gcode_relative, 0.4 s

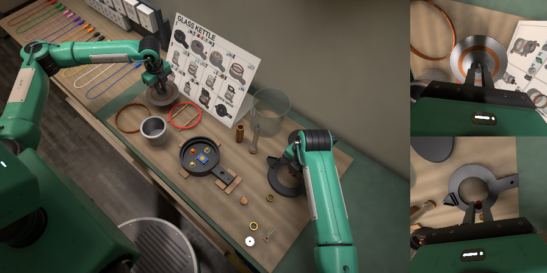R 637 -319 94, 1 0 -100, -18 -98 0, 17. L 610 292 93, 0 0 -100, 100 -4 0, 15. Base. Camera 217 -350 916, 35 37 -86, 65 -75 -6

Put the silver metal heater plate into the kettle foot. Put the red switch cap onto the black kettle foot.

T1 G91 G1 X-75.3 Y35.8 Z2.4 A0.0 B0.0 C0.0 S0.0
T2 G91 G1 X-3.7 Y-34.4 Z11.5 A0.0 B0.0 C0.0 S0.3
